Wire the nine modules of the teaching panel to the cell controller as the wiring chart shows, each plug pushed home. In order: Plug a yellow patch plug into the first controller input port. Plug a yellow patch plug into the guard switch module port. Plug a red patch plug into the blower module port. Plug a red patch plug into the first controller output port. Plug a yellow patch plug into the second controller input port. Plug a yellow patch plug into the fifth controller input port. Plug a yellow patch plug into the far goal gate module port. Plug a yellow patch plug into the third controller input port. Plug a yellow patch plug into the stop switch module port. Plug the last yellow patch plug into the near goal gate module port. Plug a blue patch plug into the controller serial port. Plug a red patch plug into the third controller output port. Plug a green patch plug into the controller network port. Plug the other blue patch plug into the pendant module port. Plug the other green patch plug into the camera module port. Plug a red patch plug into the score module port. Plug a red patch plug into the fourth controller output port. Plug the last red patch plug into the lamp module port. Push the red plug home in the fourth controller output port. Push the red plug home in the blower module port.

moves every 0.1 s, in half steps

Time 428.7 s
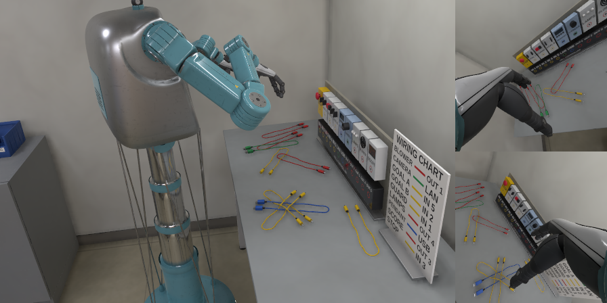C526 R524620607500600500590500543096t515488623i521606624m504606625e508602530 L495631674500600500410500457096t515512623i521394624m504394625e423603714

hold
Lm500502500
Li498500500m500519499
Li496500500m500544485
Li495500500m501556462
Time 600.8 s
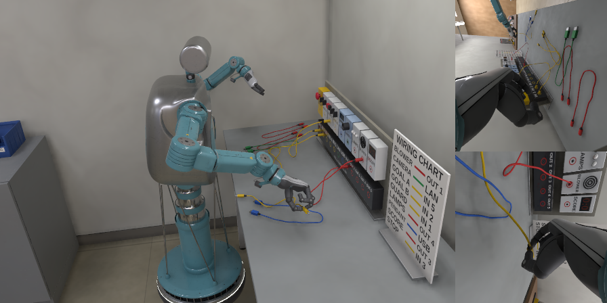C526 R549701544525574438593500537002t518534606i519558608m507545563e451638542 L532672772567574506491500600012t517472606i517434608m506456574e443673806

R482418478500492500500t501509495
R481418482500492500500t501507497i502493496
R478418488500492500500
R476418491500492500500e456476511
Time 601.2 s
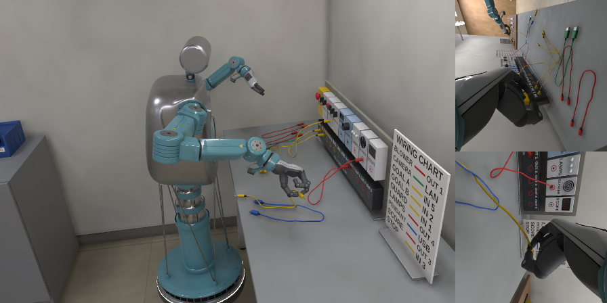C526 R545684541529574439590500543002t518534606i519558608m507545563e441631543 L532672772567574506490500600012t517472606i517434608m506456574e443673806

R477418492500492500500e461480512
R477416495500494500500t500507496i500492495e466480512
R476418496500494503500t501509495i501491494e468482511
R477416498501492501500t501508496i501491495
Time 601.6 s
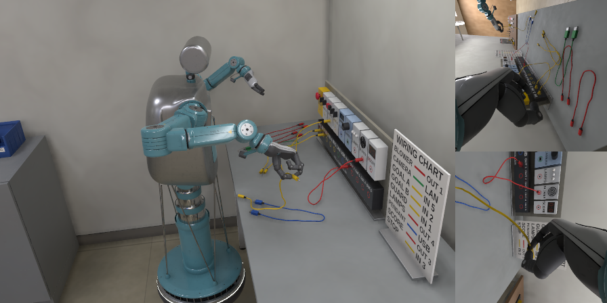C526 R540666540532574441588500548002t518534606i518558608m507545563e433627546 L532672772567574506490500600012t517472606i517434608m506456574e443673806

R479416499500492500500t501509495
R480416503500494500500t500508496i501492496
R483416509500494500500t500507497i501493497
R485416513500494500500t501509496i502491495
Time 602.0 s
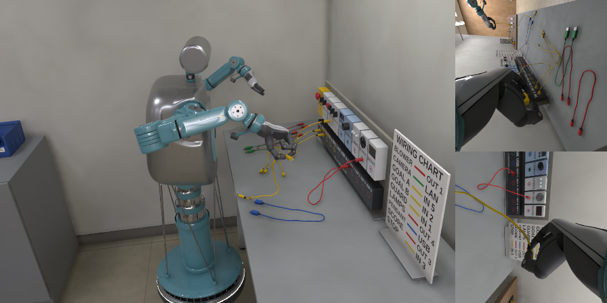C526 R535647540535574443585500552002t518534606i518558608m507545563e430625548 L532672772567574506490500600012t517472606i517434608m506456574e443673806

R486418517500494500500t501510495i502490494
R488418522500496500500t501512494i502488493
R489418523500496500500t501514493i502487492
R491418524500496500500t501510495i502491494
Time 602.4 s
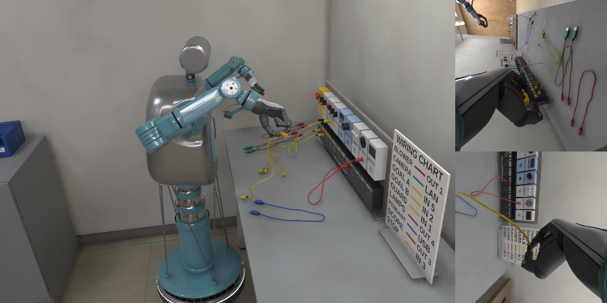C526 R533629545537574444583500556002t518534606i519557608m507545563e433623547 L532672772567574506490500600012t517472606i517434608m506456574e443673806

R492418526500494500500i502490494
R491418527500494500500t501507496i498492494
R491418527500496500500t501507497i500492495
R489418526500496500500t501506497i500493496
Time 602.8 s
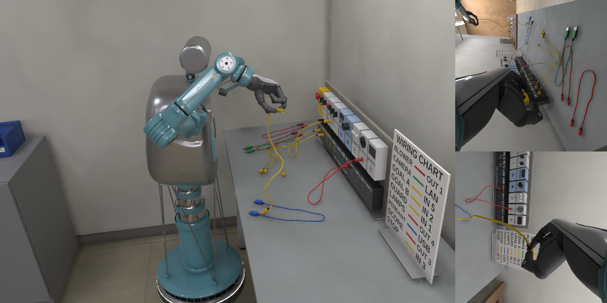C526 R531612551539574445581500559002t517534606i518557608m507545563e440618546 L532672772567574507490500600012t517472606i517434608m506456574e443673806

R491418524500494500500
R492418526500494500500t502508496i502492495
R492422526501494499500t501510495i502490494
R492436523t501512494i502489493
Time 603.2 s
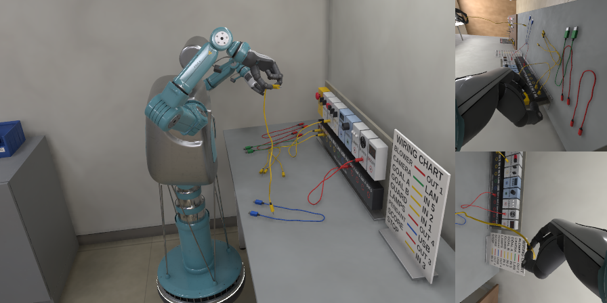C526 R529594556541574447578500562002t518534606i519557608m507545563e442605552 L532672772567574507490500600012t517472606i517434608m506456574e443673806

R495454517t501513493i502487492
R497476509499498499500i502488493
Rt501508496i502492495m500500499
Rt501506498i497494496
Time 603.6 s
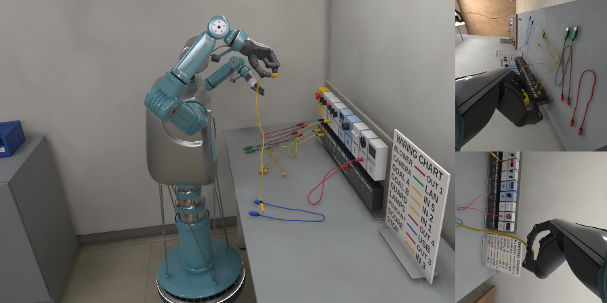C526 R528588559542574448578500563000t516535605i525555608m507545562e442600554 L532672772567574506490500600012t517472606i517434608m506456574e443673806

hold
Rt503505498m500500501
hold
hold
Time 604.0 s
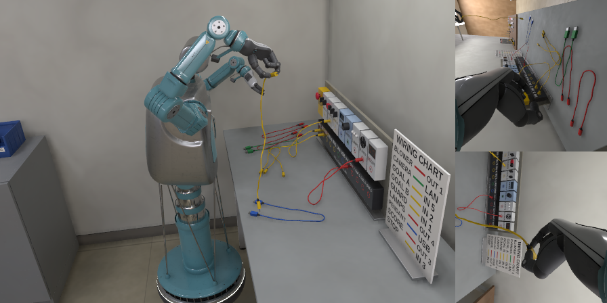C526 R528588559542574448578500563002t518534606i518557608m507545562e442600554 L532672772567574506490500600012t517472606i517434608m506456574e443673806

hold
hold
hold
hold
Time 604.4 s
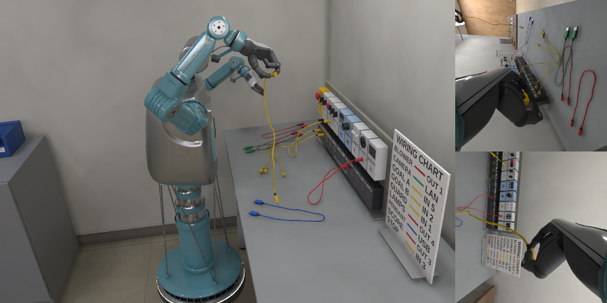C526 R528588559542574448578500563002t519534606i518557608m507545563e442600554 L532672772567574506490500600012t517472606i517434608m506456574e443673806

hold
hold
hold
hold
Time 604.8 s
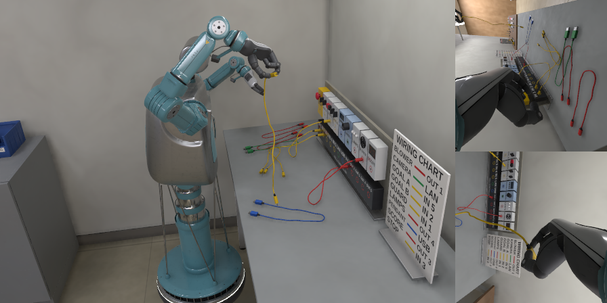C526 R528588558542574448578500563002t519534606i518557608m507545563e442600554 L532672772567574506490500600012t517472606i517434608m506456574e443673806

hold
hold
Rt499506497
hold
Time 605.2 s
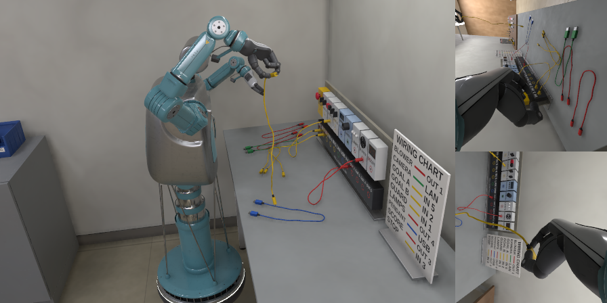C526 R528588558542574448578500563002t519534606i518557608m507545563e442600554 L532672772567574506490500600012t517472606i517434608m506456574e443673806

hold
hold
hold
hold
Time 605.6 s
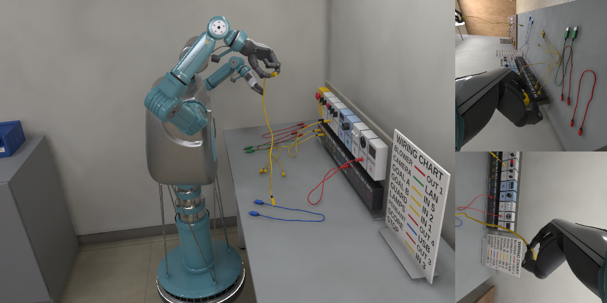C526 R528588558542574448578500563002t518534606i518557608m507545563e442600554 L532672772567574506490500600012t517472606i517434608m506456574e443673806

hold
hold
hold
hold
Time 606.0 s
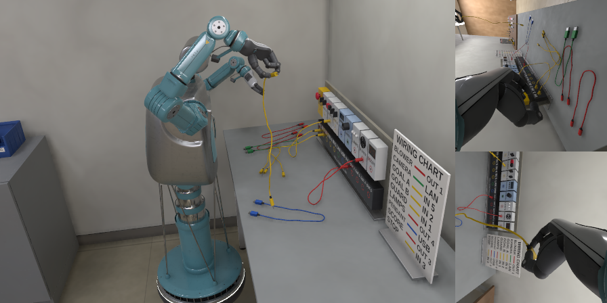C526 R528588558542574448578500563002t518534606i518557608m507545563e442600554 L532672772567574506490500600012t517472606i517434608m506456574e443673806

hold
hold
hold
hold
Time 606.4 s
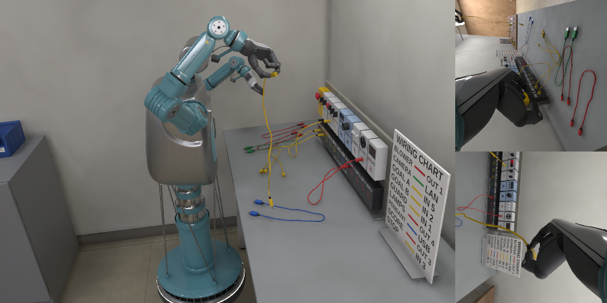C526 R528588558542574448578500563002t518534606i518557608m507545563e442600554 L532672772567574506490500600012t517472606i517434608m506456574e443673806

hold
hold
hold
hold
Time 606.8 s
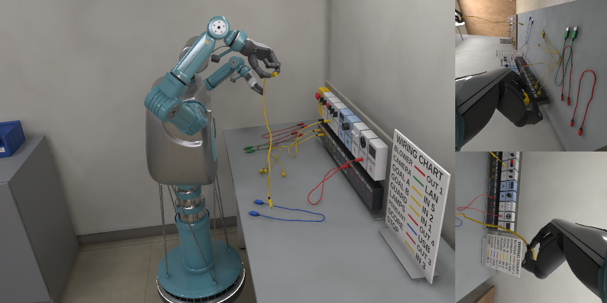C526 R528588558542574448578500563002t518534606i518557608m507545563e442600554 L532672772567574506490500600012t517472606i517434608m506456574e443673806

hold
hold
hold
hold
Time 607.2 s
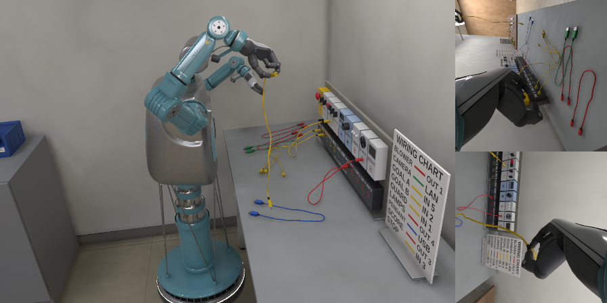C526 R528588558542574448578500563002t518534606i518557608m507545563e442600554 L532672772567574506490500600012t517472606i517434608m506456574e443673806

hold
hold
hold
hold
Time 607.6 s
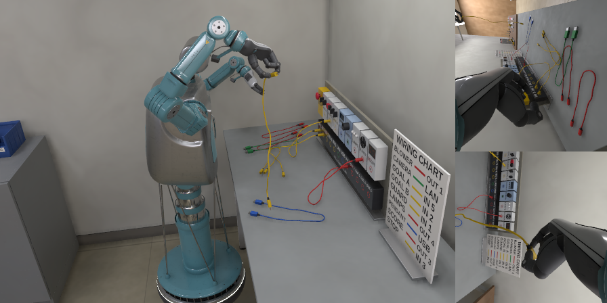C526 R528588558542574448578500563002t518534606i518557608m507545563e442600554 L532672772567574506490500600012t517472606i517434608m506456574e443673806

hold
hold
hold
hold
hold
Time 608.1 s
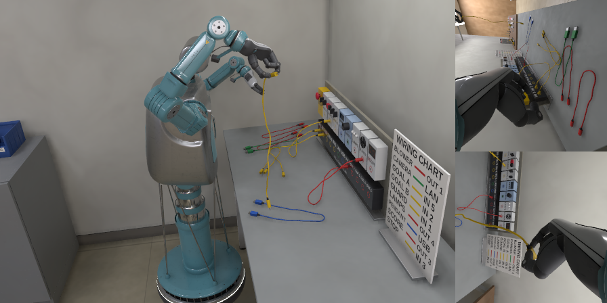C526 R528588558542574448578500563002t518534606i518557608m507545563e442600554 L532672772567574506490500600012t517472606i517434608m506456574e443673806

hold
R500500514
R501502534501498501500
R501504559501496501500
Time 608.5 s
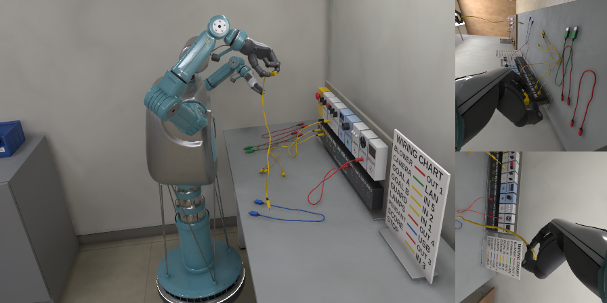C526 R528589563543574448577500564002t518534606i518557608m507545563e442600555 L532672772567574506490500600012t517472606i517434608m506456574e443673806

R502508579500496500500
R502508593500494500500e491472521
R502510602501492499500t500507497i502492495e492466528
R501512606501492499500t500509496i502491494
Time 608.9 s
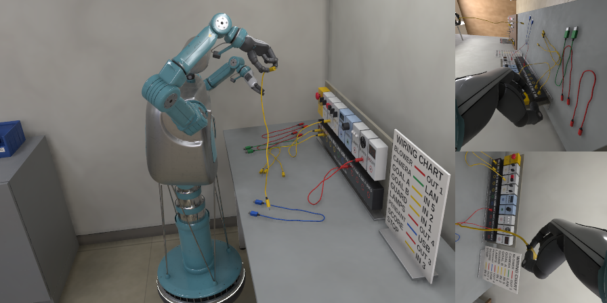C526 R529591584545574450574500567002t518534606i519557608m507545563e440594560 L532672772567574507490500600012t517472606i517434608m506456574e443673806

R502520602501488501500t500510495i502489493
R505536588501478501500t500512494i502488492
R505552571501468499500t501514493i503486491
R504560548501464499500t501515492i503485490
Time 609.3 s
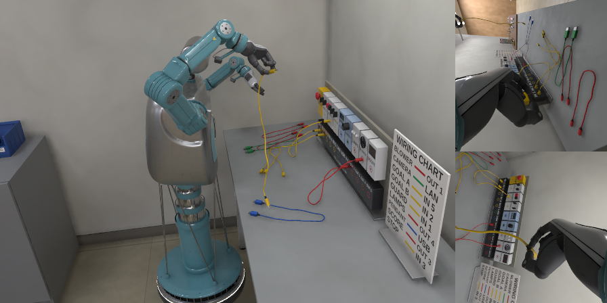C526 R530599602553574458562500579001t517535606i520557608m507545563e442592561 L532672772567574506490500600012t517472606i517434608m506456574e443673806

R505564530501462501500
R506566522501460501500
R506566522501462501500t502513494i502486491
R506568522500462500500t501509496i501490494m500500499
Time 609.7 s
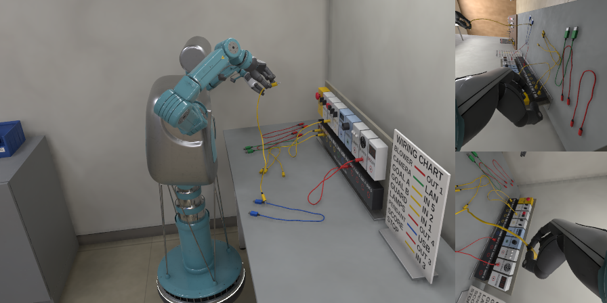C526 R532613608562574475538500593002t517535606i519557608m507545563e449604551 L532672772567574506491500600012t517472606i517434608m506456574e443673806

R508572521500462500500t501505498i501493496
R513584515501462501500i501493495
R519594509501464501500
R520600505500466500500m500500501
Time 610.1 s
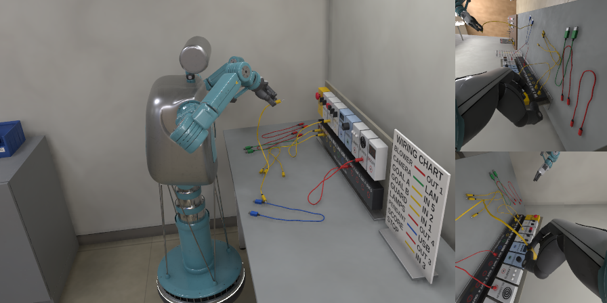C526 R535632611567574493511500599002t517534606i518557608m507545562e460624544 L532672772567574506491500600012t517472606i517434608m506456574e443673806

R521602504500468500500
R523604505500470500500t501508497i502491495
R524604504499472501500t501510496i502490494
R524602504499472501500t501511495i502489493
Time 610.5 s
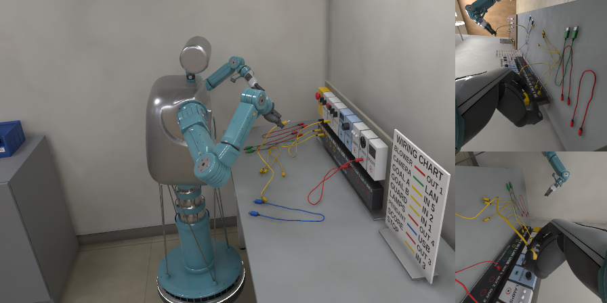C526 R540654613567574508488500599002t517534606i518557608m507545563e474658546 L532672772567574506491500600012t517472606i517434608m506456574e443673806

R529598511499472501500t502513494i503487492
R544584526500478500500t501514492i503486490
R560562544500486500500t502515492
R571534559500496500500i503485490e573518539
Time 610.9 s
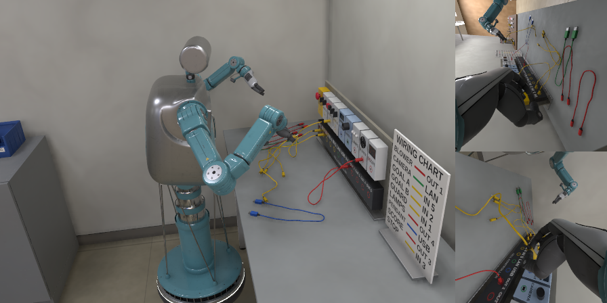C526 R551670620564574518474499596002t518534606i519557607m507545563e479669552 L532672772567574507490500600012t517472606i517434608m506456574e443673806

R575512569500504500500e590522556
R575504575499508499500
R573508577499510499500
R566518579500510500500
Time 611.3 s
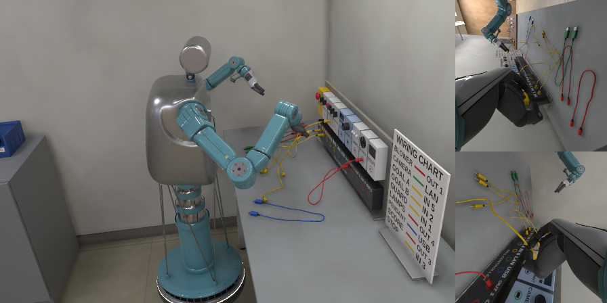C526 R567673636565575514478500598002t518534606i520557608m507545563e498673565 L532672772567574507490500600012t517472606i517434608m506456574e443673806

R556532581501510499500
R543548580501510499500
R530562576501510499500
R519572570501508499500
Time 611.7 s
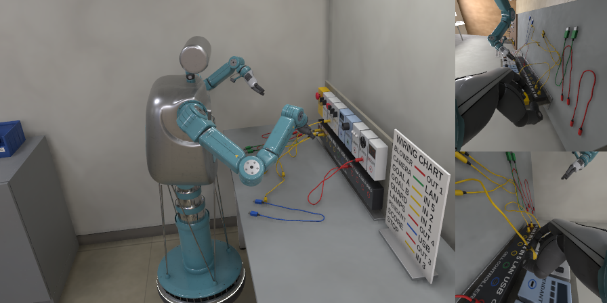C526 R575685652566574510484500599002t518534606i520557608m507545563e506679578 L532672772567574507490500600012t517472606i517434608m506456574e443673806

R510578568501508499500
R510582565501508499500
R517582560501508501500
R538574550501506501500
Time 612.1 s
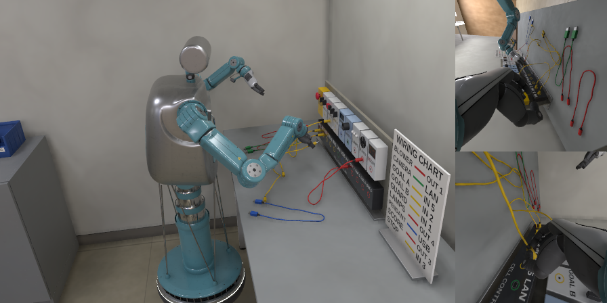C526 R578702666566575507489500599002t518534606i520557608m507545563e506688588 L532672772567574507490500600012t517472606i517434608m506456574e443673806

R556562537501506499500
R557544521
R548526507
R530510501
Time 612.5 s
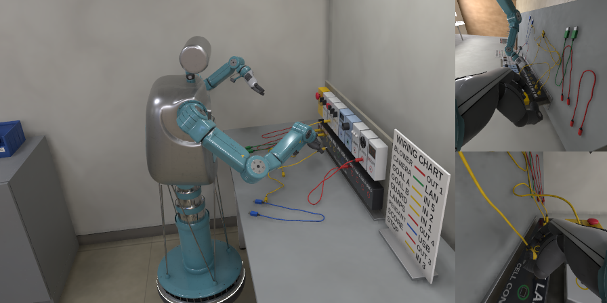C526 R589711670567574506491500600002t518534606i520557608m507545563e509689597 L532672772567574507490500600012t517472606i517434608m506456574e443673806

R511504500
R503500500t501513493i502487491
Rt501509496i501490494m500500499
Rt501506497i501493496
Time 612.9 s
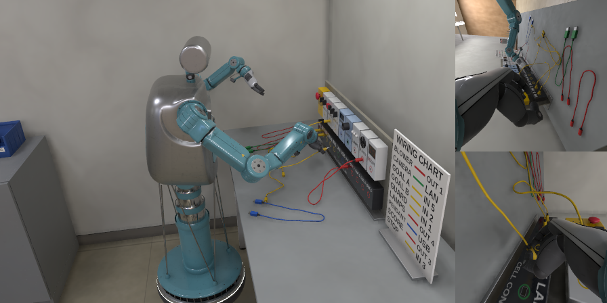C526 R590711670567574506491500600002t518534606i519557608m507545562e510688598 L532672772567574506490500600012t517472606i517434608m506456574e443673806

Rt500506497
hold
hold
hold
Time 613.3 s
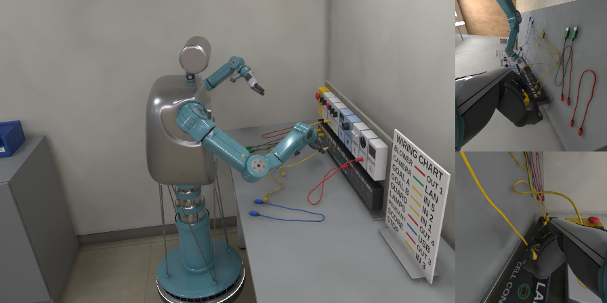C526 R590711670567574506491500600002t518534606i519557608m507545562e510688598 L532672772567574506490500600012t517472606i517434608m506456574e443673806

R511506500498500514500
R521510501496498527500
R521508504499498521500t501507497m500500501
R517504502
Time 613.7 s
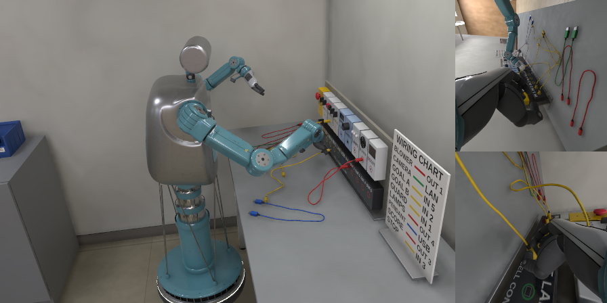C526 R593713670556582506490500600002t518534606i519557608m507545562e514684602 L532672772567574506490500600012t517472606i517434608m506456574e443673806

R513500501499500501500
R513498501
R511498503
R508496500
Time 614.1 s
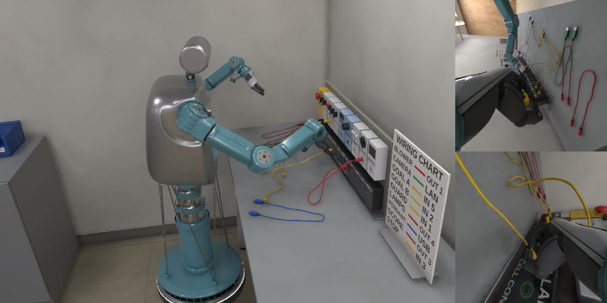C526 R596713671556583505490500600002t518534606i519557608m507545563e516682605 L532672772567574506490500600012t517472606i517434608m506456574e443673806

R508492500
R508492500i501492495
Rt500509496i501491494
R506496500t500511495i501489493
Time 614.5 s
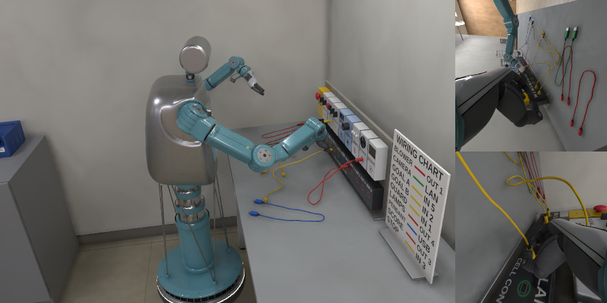C526 R596712671556583505490500599002t518534606i519557607m507545563e517682605 L532672772567574506490500600012t517472606i517434608m506456574e443673806

Rt500512494i502488493
Rt501514493i503487492
R506498497t501516492i503485491
hold
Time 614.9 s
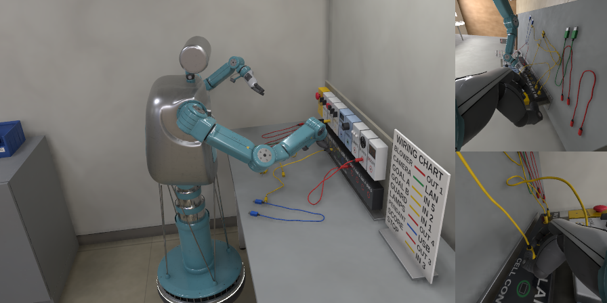C526 R596712671556583505490500599002t519534607i519557607m507545563e517681605 L532672772567574506490500600012t517472606i517434608m506456574e443673806

hold
R508498497
R513498495
R514498497
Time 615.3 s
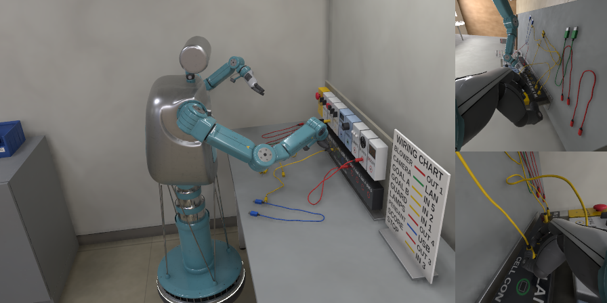C526 R597712671556583506490500599002t519535607i519557608m507545563e517681606 L532672772567574506490500600012t517472606i517434608m506456574e443673806

R514496497
R517496497
R520498497
R521498498
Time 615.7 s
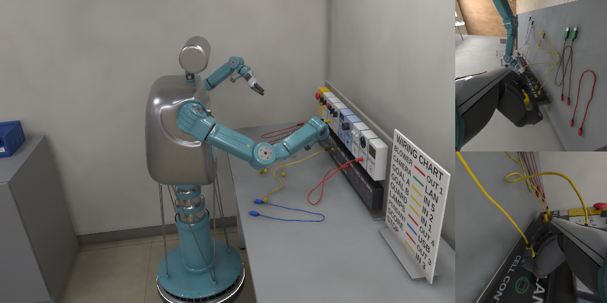C526 R599712671556583506490500599001t521535606i519558608m507545563e518680607 L532672772567574506490500600012t517472606i517434608m506456574e443673806

R521498498
R523498497
R520498497
hold
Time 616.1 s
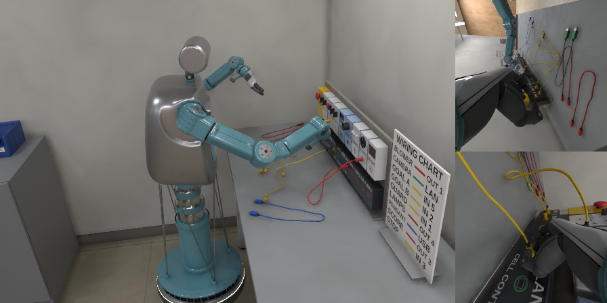C526 R600712671556583506489500599001t521535606i519558608m507545563e519679608 L532672772567574506490500600012t517472606i517434608m506456574e443673806

hold
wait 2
R511498497t499508496i501492496
R507498498t499500500i500499500
R504500498500500500500t500499500i500501500
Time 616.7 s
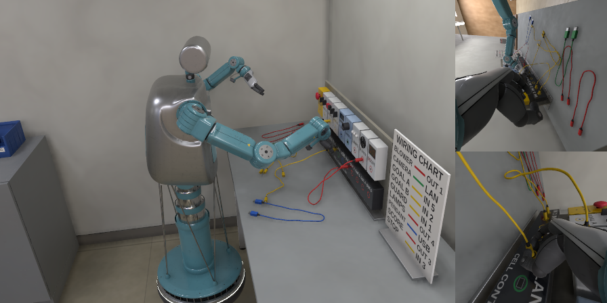C526 R600711671556583506490500599002t522535606i520558608m507545563e519679608 L532672772567574506490500600012t517472606i517434608m506456574e443673806

R499498499500500500500t500498501i500502500
R482492499501500487500t500497501i500502499
R462480497504500473500t500497500i500503499
R439466494504500479500t499494501i499506500m500499504
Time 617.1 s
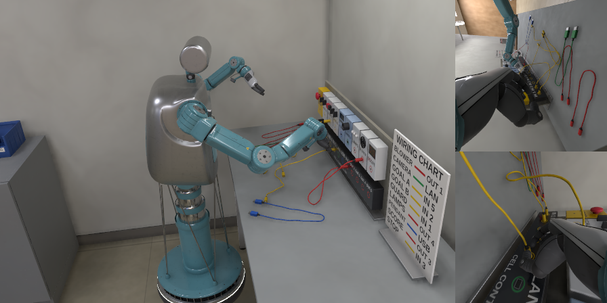C526 R597709670564577506490500599006t522532607i520560607m507545563e515683603 L532672772567574506491500600012t517472606i517434608m506456574e443673806

R425454492t497496500i498506500m500498507
R425440492500504500500i498504500m500498507
R430428492499508501500t497500499m500500506
R447412491499514501500m500500505
